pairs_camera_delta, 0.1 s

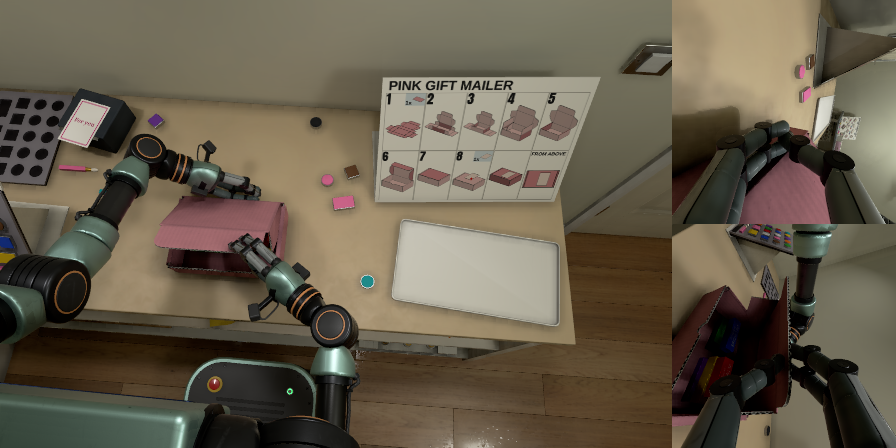R -174 44 850, -74 -55 40, -2 -58 -82, 0, tips 0 -6 144, 12 10 147, -12 6 146. L -181 -68 1022, 83 27 48, 54 -23 -81, 0, tips 0 2 143, 12 -3 145, -12 -3 145. Base. Camera 1004, 0 -34 -94

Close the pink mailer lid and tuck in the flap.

R: position x=+0 y=+3 z=+15 rotation rx=+10.4 ry=+5.6 rz=-2.1 thumb thumb_x=+0 thumb_y=+19 thumb_z=-11 index index_x=+0 index_y=-23 index_z=-10 middle middle_x=+0 middle_y=-15 middle_z=-8 | L: position x=+1 y=+1 z=+0 rotation rx=-0.3 ry=-0.1 rz=-0.2 thumb thumb_x=+0 thumb_y=-13 thumb_z=-8 index index_x=+0 index_y=+11 index_z=-5 middle middle_x=+0 middle_y=+11 middle_z=-5 | base forward=+0 left=+0 turn_left=+0.0
